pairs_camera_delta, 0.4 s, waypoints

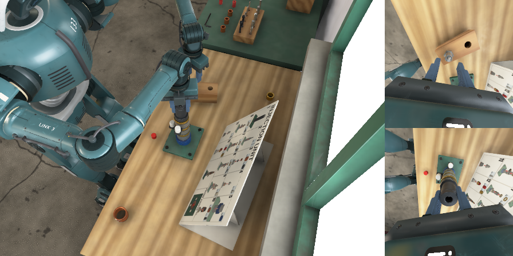R -38 -65 983, 2 51 86, 100 -6 1, 35. L 6 -202 1165, 3 51 86, 70 60 -38, 41. Base. Camera 1032, -2 -51 -86

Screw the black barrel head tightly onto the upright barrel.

R: position x=+1 y=-1 z=-1 rotation rx=+0.5 ry=+11.4 rz=+19.0 grip=-34 | L: position x=+0 y=+0 z=+0 | base forward=+0 left=+0 turn_left=+0.0
